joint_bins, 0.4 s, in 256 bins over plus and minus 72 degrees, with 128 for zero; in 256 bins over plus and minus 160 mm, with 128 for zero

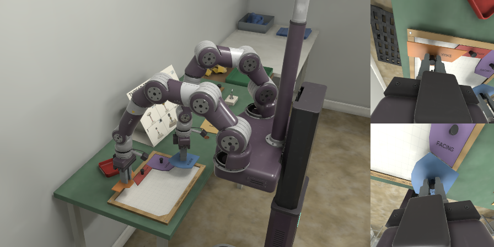R joints -32 32 35 102 -1 11 3, 335 -12 92, 1 0 -100, 51 -86 0, 17. L joints 5 42 32 78 0 28 -7, 483 229 93, 0 0 -100, -2 -100 0, 16. Torso joints 805. Base. Camera -233 1242 1122, 35 -78 -53, -91 -42 1

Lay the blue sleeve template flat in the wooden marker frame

127 127 128 129 127 127 129 1 128 127 129 129 128 127 128 0 128 123 128 128
